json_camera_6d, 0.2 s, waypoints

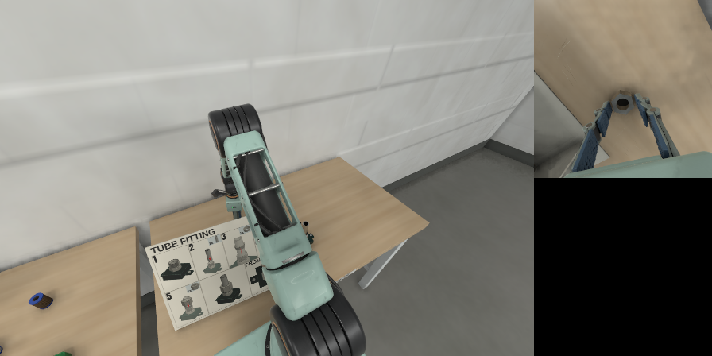R -132 198 913, 0 75 66, -7 -66 75, 52. Base. Camera 788, 0 -75 -66
{"arm": {"position": [-0.132, 0.198, 0.913], "rotation": [-0.997, 0.050, -0.052, -0.072, -0.657, 0.751], "gripper": 0.052}, "base": [0.000, 0.000, 0.000]}

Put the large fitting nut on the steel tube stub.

{"arm": {"position": [-0.132, 0.205, 0.920], "rotation": [-0.998, 0.045, -0.048, -0.065, -0.658, 0.750], "gripper": 0.049}, "base": [0.000, 0.000, 0.000]}
